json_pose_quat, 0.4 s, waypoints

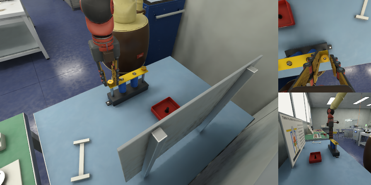R 411 -374 967, 0 0 -100, -28 -96 0, 32. Camera 785 -570 1377, -46 45 -76, 67 74 4
{"arm": {"position": [0.411, -0.374, 0.967], "rotation": [0.001, -0.990, 0.139, 0.002], "gripper": 0.032}}

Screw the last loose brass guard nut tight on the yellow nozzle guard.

{"arm": {"rotation": [0.001, -0.946, -0.325, 0.003]}}
